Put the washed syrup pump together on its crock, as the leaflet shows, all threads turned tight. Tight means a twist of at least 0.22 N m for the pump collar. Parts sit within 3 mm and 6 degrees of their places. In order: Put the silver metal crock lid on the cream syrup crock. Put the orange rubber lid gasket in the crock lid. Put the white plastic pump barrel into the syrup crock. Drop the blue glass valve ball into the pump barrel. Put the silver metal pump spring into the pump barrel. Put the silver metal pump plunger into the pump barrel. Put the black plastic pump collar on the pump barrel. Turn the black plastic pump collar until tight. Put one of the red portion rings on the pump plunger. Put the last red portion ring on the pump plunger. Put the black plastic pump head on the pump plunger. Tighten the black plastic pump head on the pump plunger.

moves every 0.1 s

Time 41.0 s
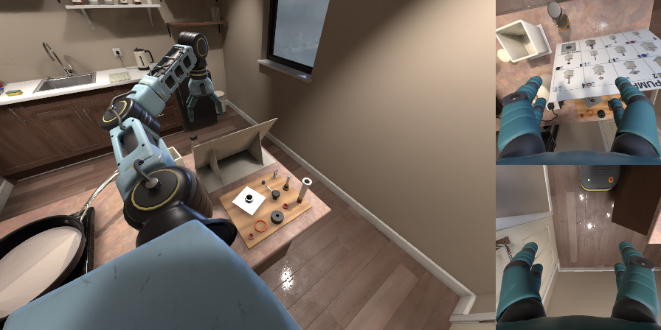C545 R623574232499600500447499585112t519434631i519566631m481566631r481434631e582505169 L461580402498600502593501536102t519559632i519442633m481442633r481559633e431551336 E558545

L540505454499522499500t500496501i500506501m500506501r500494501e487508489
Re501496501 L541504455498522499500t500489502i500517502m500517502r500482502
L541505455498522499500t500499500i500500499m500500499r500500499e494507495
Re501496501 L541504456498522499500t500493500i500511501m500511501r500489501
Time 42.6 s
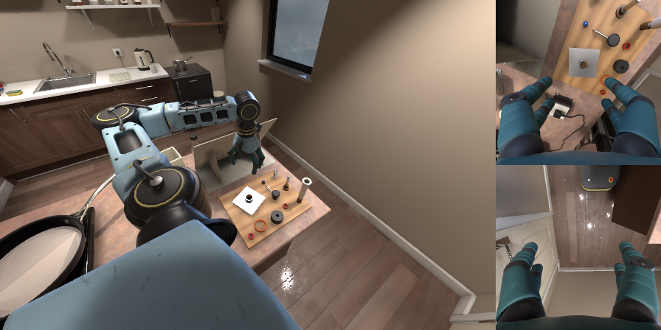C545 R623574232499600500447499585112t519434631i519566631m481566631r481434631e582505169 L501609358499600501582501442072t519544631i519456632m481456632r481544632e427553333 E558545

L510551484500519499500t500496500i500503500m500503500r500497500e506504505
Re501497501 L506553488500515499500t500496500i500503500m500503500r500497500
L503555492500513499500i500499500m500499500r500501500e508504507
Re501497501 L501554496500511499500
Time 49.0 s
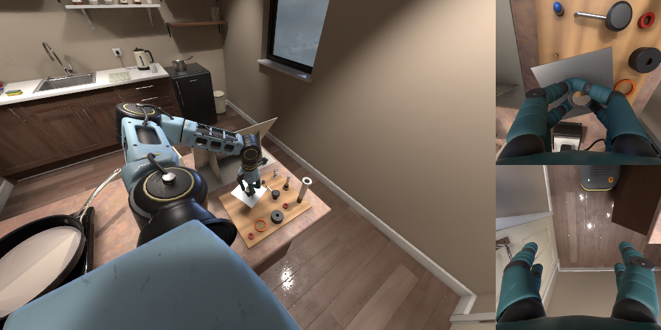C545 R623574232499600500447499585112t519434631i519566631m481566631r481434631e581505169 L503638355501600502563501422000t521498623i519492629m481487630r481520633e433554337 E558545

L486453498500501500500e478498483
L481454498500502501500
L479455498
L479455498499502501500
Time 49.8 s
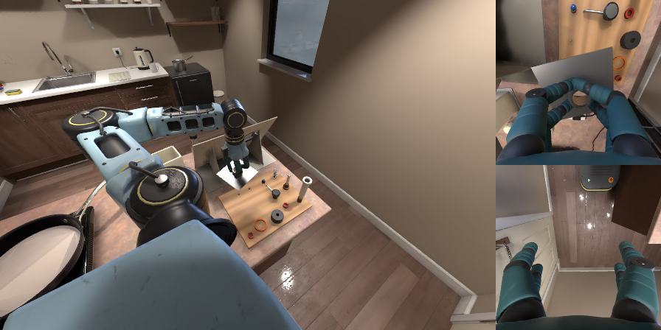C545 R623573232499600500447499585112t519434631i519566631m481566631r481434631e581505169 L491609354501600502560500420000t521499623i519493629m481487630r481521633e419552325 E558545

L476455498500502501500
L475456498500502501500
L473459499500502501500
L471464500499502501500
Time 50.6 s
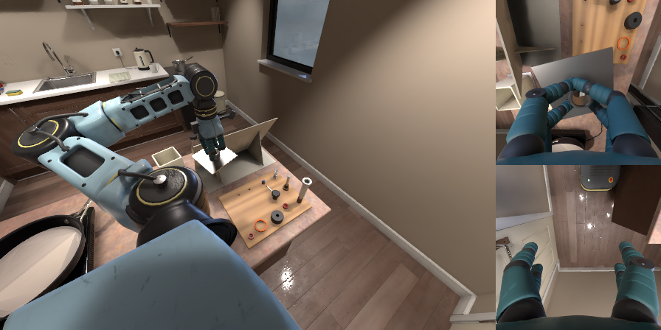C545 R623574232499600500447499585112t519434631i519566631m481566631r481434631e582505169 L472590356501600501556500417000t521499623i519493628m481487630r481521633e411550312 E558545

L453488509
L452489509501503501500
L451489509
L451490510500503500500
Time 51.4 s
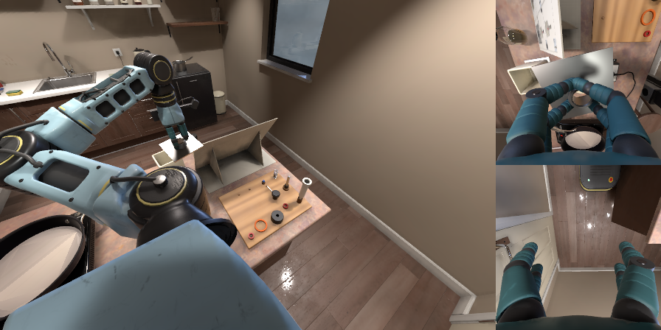C545 R623575232499600500447499585112t519434631i519566631m481566631r481434631e582506169 L442585366501600501551500414000t521499623i519493628m481487629r481521633e406550300 E558545

L459501523
L459502525501502501500
L459502527500502501500
L460503527500503501500
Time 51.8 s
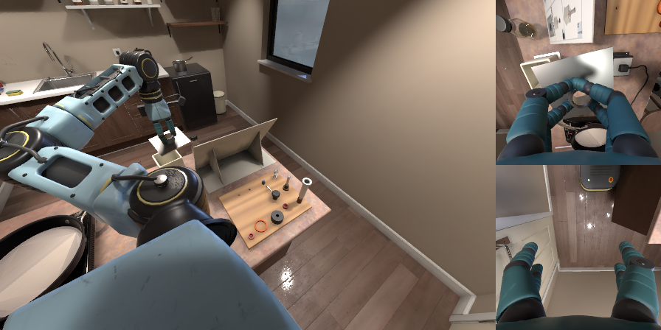C545 R623575232499600500447499585112t519434631i519566631m481566631r481434631e582506169 L430586374501600500549500413000t521499623i519493628m481487629r481520633e407549302 E558545

L461504527
L461506526501502501500
L463509525501502501500
L467513525501502501500
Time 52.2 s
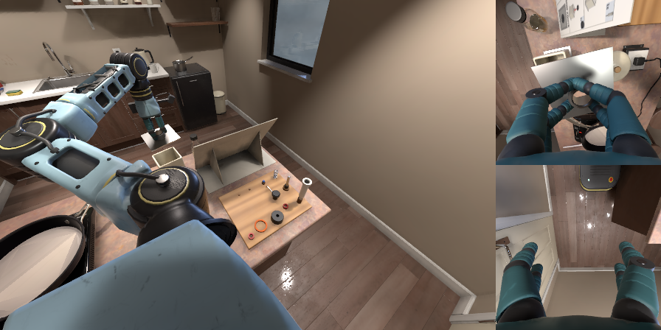C545 R623575232499600500447499585112t519434631i519566631m481566631r481434631e582506169 L418589383501600500547500412000t521499624i519493628m481487629r481520633e409548307 E558545

L472519523501502501500
L476525522501502501500
L481531520
L485536518
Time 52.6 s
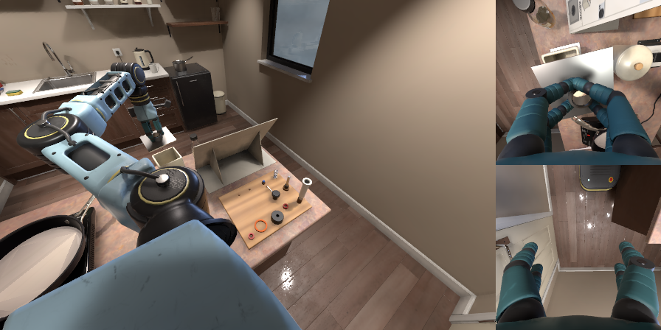C545 R624575232499600500447499585112t519434631i519566631m481566631r481434631e582506169 L410598390501600500545500411000t521499624i519493628m481488629r481520633e412549313 E558545

L488540516501501501500
L489543514e510516516
Re499502500 L490542513501502501500
L492538512e511515517
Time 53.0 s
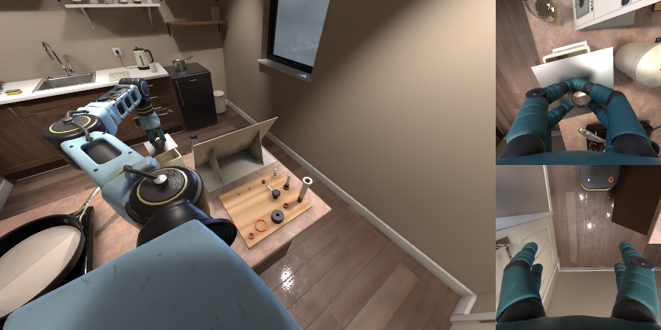C545 R624573232499600500447499585112t519434631i519566631m481566631r481434631e582505169 L407608395501600500544500410000t521499624i519493628m481488629r481520633e415552319 E558545

Re500497501 L493530511
L495523509
L497515506
L498508502501500500500
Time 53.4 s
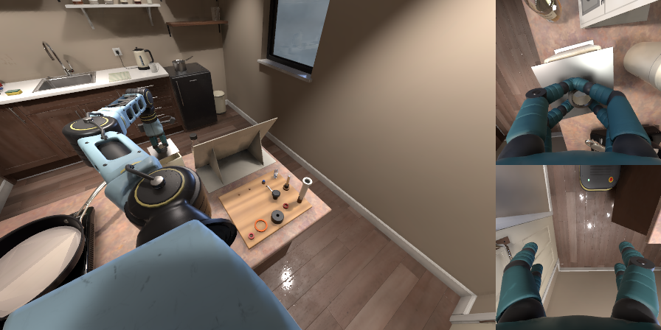C545 R624574232499600500447499585112t519434631i519566631m481566631r481434631e582505169 L405618398501600500543500410000t521499624i519493628m481488629r481520633e418555323 E558545

hold
hold
L500498498
hold
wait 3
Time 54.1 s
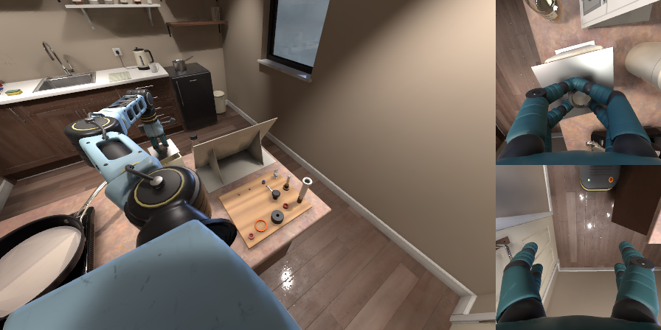C545 R624574232499600500447499585112t519434631i519566631m481566631r481434631e582505169 L405619399501600501543501410000t521499624i519493628m481488629r481520633e419555323 E558545

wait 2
L501499498499500500500
L501501498
L501504499497500499500
L500506499496499499500
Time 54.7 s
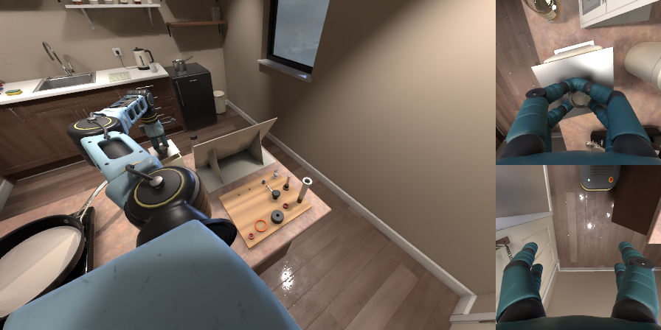C545 R624574232499600500447499585112t519434631i519566631m481566631r481434631e582505169 L405620398501600500543500410000t521499624i519493628m481488629r481520633e419555324 E558545

L500507500495499499500
L500507500495499499500
L500507500496499499500
L500505499496499500500
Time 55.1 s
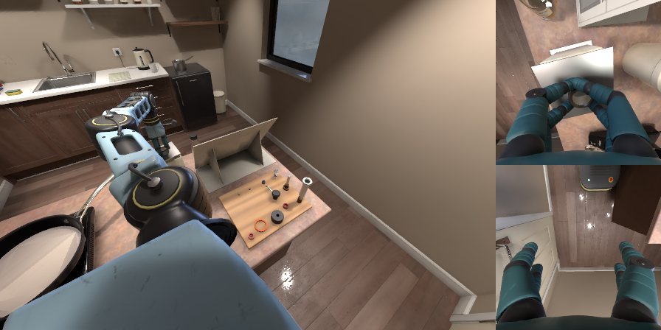C545 R624574232499600500447499585112t519434631i519566631m481566631r481434631e582505169 L405623399503600494544494411000t521499624i519493628m481488629r481520633e424557329 E558545

L501503499497499500500
hold
hold
hold
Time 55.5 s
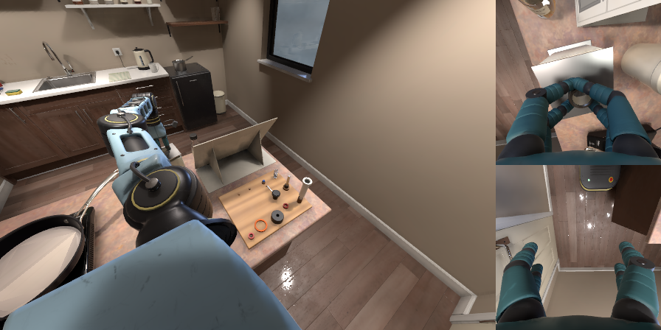C545 R623574232499600500447499585112t519434631i519566631m481566631r481434631e582505169 L405624399503600491545491411000t521499624i519493628m481488629r481520633e427557332 E558545

hold
hold
L499499498
L497500498500499501500
L497501498
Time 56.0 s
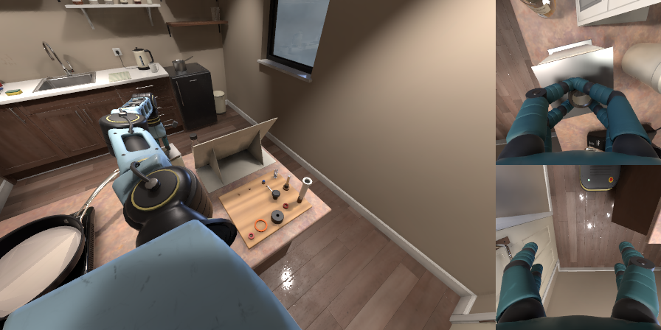C545 R623574232499600500447499585112t519434631i519566631m481566631r481434631e582505169 L405624399502600491545491411000t521499624i519493628m481488629r481520633e428557332 E558545

L498502498
L500503498
L501503498
L501503498
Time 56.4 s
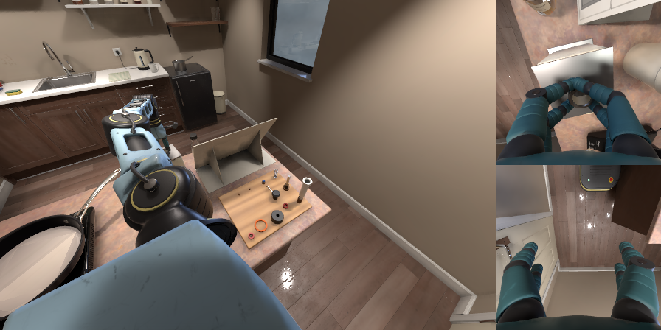C545 R623574232499600500447499585112t519434631i519566631m481566631r481434631e582505169 L405626399502600491546491412000t521499624i519493628m481488629r481520633e428558333 E558545

L500502498
L500502498
L500502498
L500503498
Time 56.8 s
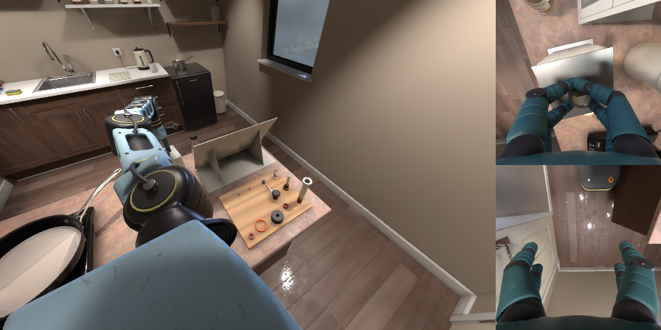C545 R623574232499600500447499585112t519434631i519566631m481566631r481434631e582505169 L405627399502600491546491412000t521499624i519493628m481488629r481520633e429558333 E558545

L499503497
L499503497
L500498498
hold
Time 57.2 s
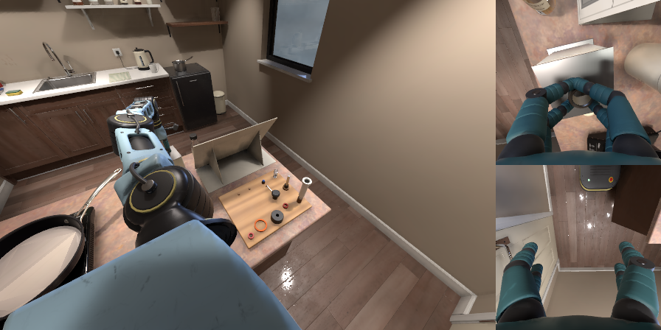C545 R623574232499600500447499585112t519434631i519566631m481566631r481434631e582505169 L405628399502600491546491412000t521499623i519493628m481488629r481520633e429559334 E558545

hold
L499498498
hold
hold
hold
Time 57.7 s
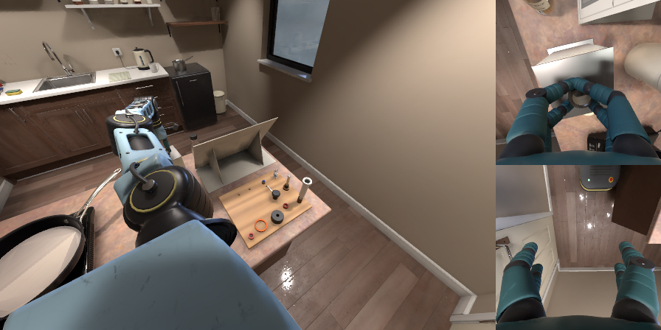C545 R623574232499600500447499585112t519434631i519566631m481566631r481434631e582505169 L405628399502600491546491412000t521499623i519493628m481488629r481521633e429558334 E558545

L499500498500500500500
L499501498
L500502498
hold
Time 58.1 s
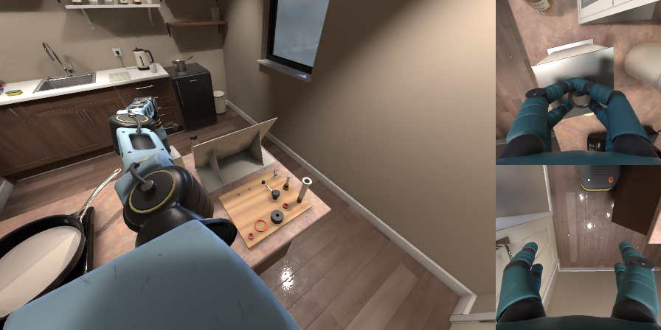C545 R623574232499600500447499585112t519434631i519566631m481566631r481434631e582505169 L404628399502600491546491412000t521499623i519493628m481488629r481520633e430559335 E558545

hold
hold
hold
L500499499
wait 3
L500498498
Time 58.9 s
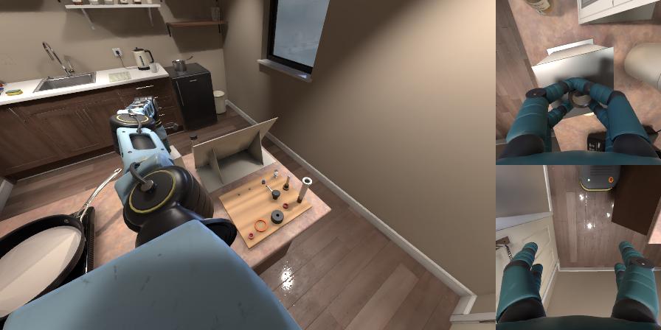C545 R623574232499600500447499585112t519434631i519566631m481566631r481434631e582505169 L405628399502600491546491412000t521499623i519493628m481488629r481521633e430559335 E558545

hold
hold
hold
L500499498t499493496i500528480m500531480r500456473
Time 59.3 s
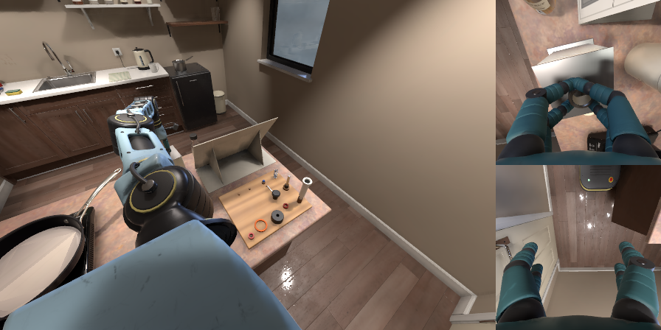C545 R623574232499600500447499585112t519434631i519566631m481566631r481434631e582505169 L405628399502600491546491412000t521499623i519493628m481488629r481521633e430559334 E558545

Lt499502501i500519488m500522488r500466482
Lt499520507i500494500m500498499r500491495
Lt499534508i500474503m500478502r500513499
Lt499534508i500468503m500474502r500516498
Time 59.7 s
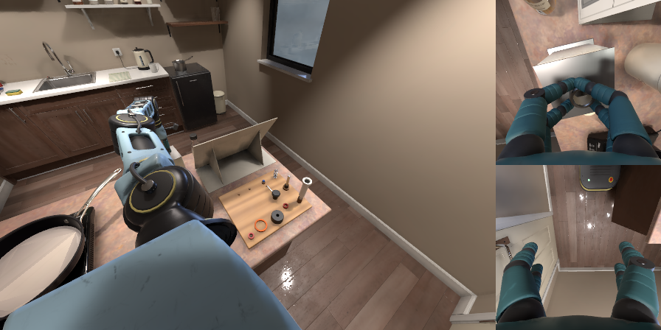C545 R623574232499600500447499585112t519434631i519566631m481566631r481434631e582505169 L405628400502600491546491412000t521503625i519488629m481484629r481525632e430559334 E558545

Lt498538507i500472502m500474502r500515498
Lt498523500i500478500m500484500
Lt499507499i500482500m500490499r500503499
Lt499499499i500486500m500496499r500499500
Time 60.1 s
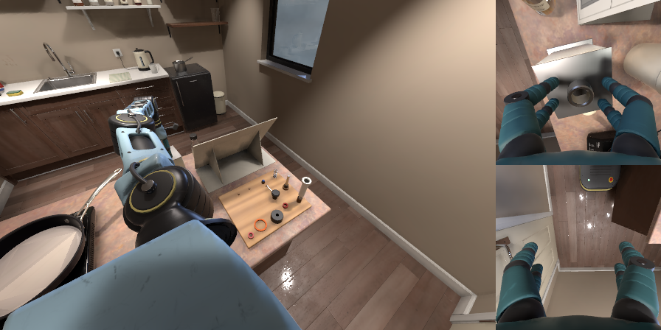C545 R623574233499600501447499585112t519434631i519566631m481566631r481434631e581505170 L404627400502600492546492411061t519541631i519464630m481460631r481539631e430559335 E558545

Lt500496500m500501500
Lm500504501
Li500492501
Li500493501
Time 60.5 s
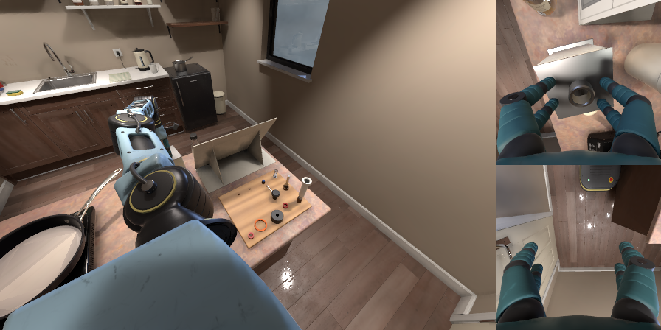C545 R623574233499600500447499585112t519434631i519566631m481566631r481434631e582505170 L404627400502600492546492411061t519538631i519460630m481461631r481537631e430559335 E558545

Li500494501m500501500
Li500496501
hold
L499500500500500500500i500496501m500499499r500501500
L499499498499500500500m500499500
L499497496t500503500i500494501m500497500r500503500
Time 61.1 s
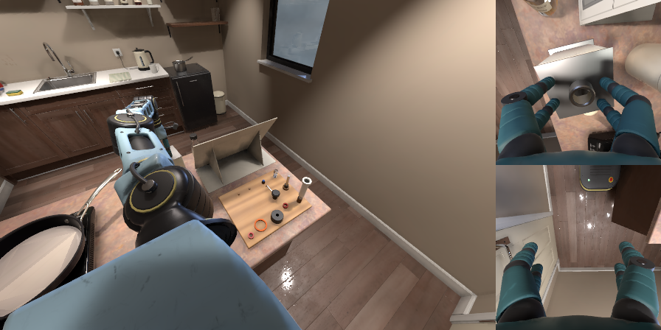C545 R623574233499600500447499585112t519434631i519566631m481566631r481434631e582505170 L404627400502600493546492411062t519538631i519459631m481463631r481537631e429558335 E558545

L499491494i500495501
L499483493t500504500i500495500m500497500r500504500
L500477494502499500500t500502500i500501500
L500474494505498501500t500502500m500497500r500503500
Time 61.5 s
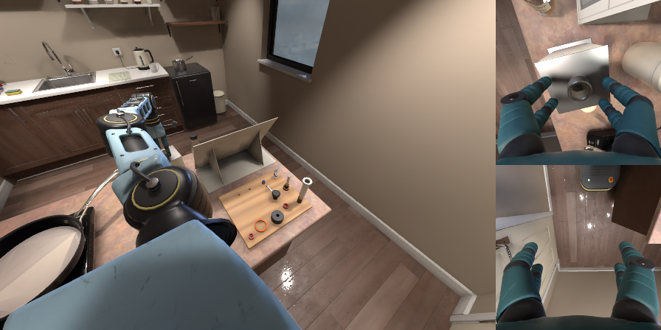C545 R623574232499600500447499585112t519434631i519566631m481566631r481434631e582505169 L404623398502600492546492412071t519541631i519454632m481460631r481541631e426557331 E558545

L500475495506498501500i500503499
L500478496506498501500
L500482497505498500500t500501500
L499487497504499500500
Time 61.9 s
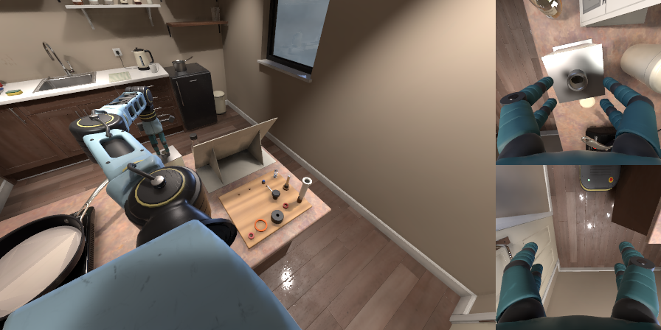C545 R623574232499600500447499585112t519434631i519566631m481566631r481434631e582505169 L405616398501600498548498412069t519542631i519457631m481458631r481542631e420554325 E558545

hold
hold
L500498498
hold
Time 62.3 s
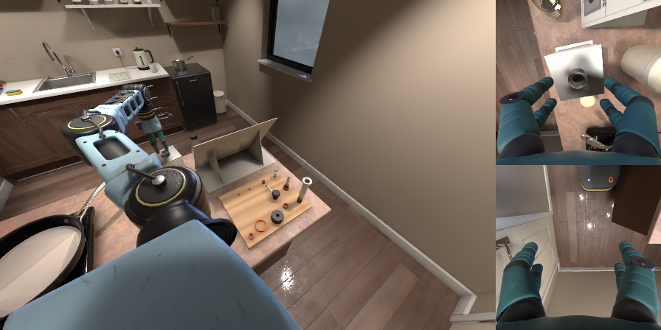C545 R623574232499600500447499585112t519434631i519566631m481566631r481434631e582505169 L404614398501600500548500412069t519543631i519457631m481458631r481542631e418554323 E558545

hold
L504493496
L509486492
L517475486500499500500
L524467481
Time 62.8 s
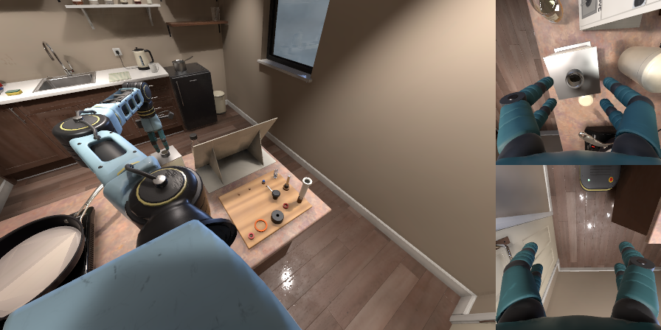C545 R623574232499600500447499585112t519434631i519566631m481566631r481434631e582505169 L407611396501600500548500412069t519543631i519457631m481458631r481542631e416553320 E558545

L530462477501499500500
L533460475501499500500
L537463474
L540468474
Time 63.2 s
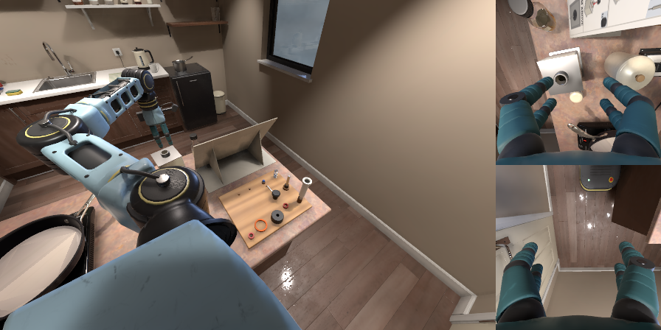C545 R624574232499600500447499585112t519434631i519566631m481566631r481434631e582505169 L415601391500600502549501413069t519543631i519457631m481458631r481542631e411549312 E558545

L543475474499499499500
L546480473499499499500
L549483472
L550485470e497501492
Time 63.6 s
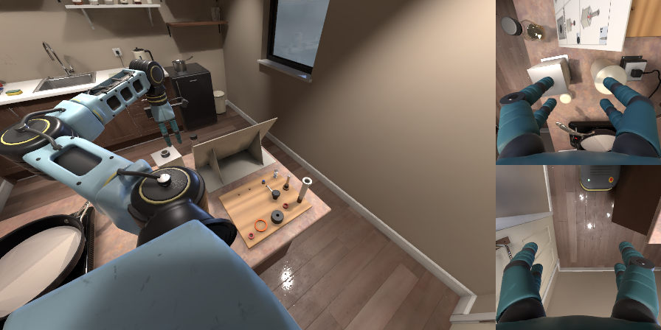C545 R623574232499600500447499585112t519434631i519566631m481566631r481434631e582505169 L431592382500600502550502413069t519543631i519457631m481458631r481542631e409548308 E558545

L551489470499499499500
L551492471
L552496472
L553499472499499499500
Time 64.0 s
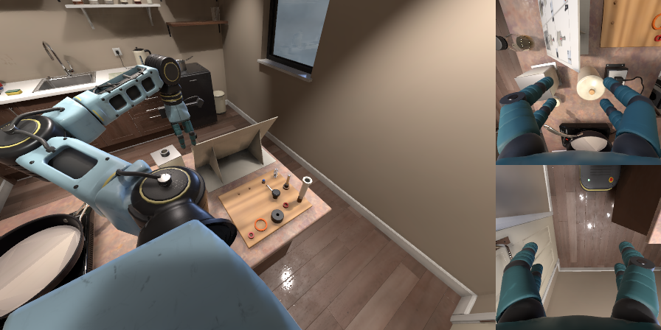C545 R623573232499600500447499585112t519434631i519566631m481566631r481434631e582505169 L447588373500600502551502414069t519543631i519457631m481458631r481542631e409547307 E558545

L553503473
L553506473e505503512
Re501497500 L553508473
L553510473e508504519
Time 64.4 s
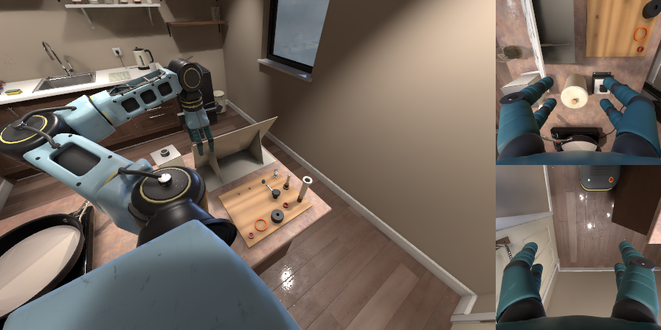C545 R623573232499600500447499585112t519434631i519566631m481566631r481434631e582505169 L464589365500600502551502414069t519543631i519457631m481458631r481542631e410546310 E558545

L551513473499499499500
L548518472
L543524470
L540529469
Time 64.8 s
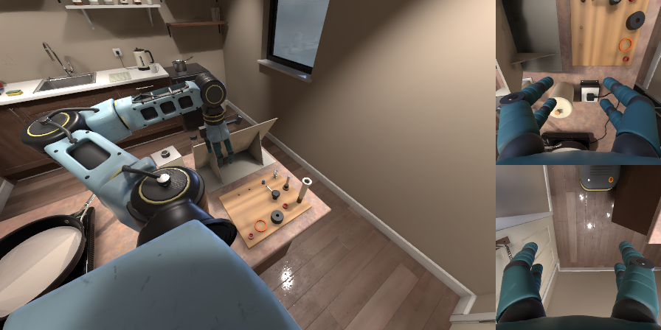C545 R623574232499600500447499585112t519434631i519566631m481566631r481434631e582505169 L479597356499600501552501415069t519543631i519457631m481458631r481542631e413548316 E558545

L537533467
L536536467e512503518
Re500502500 L535537467
L535538469500499498500e518505525
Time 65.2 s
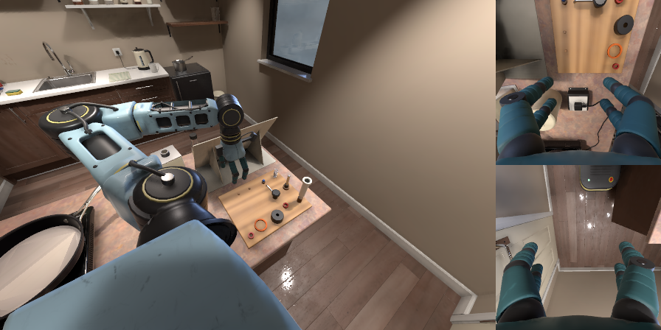C545 R623573232499600500447499585112t519434631i519566631m481566631r481434631e582505169 L491606347499600501552502415069t519543631i519457631m481458631r481542631e417547322 E558545

L534537469
L533538468
L532538467
L532539467
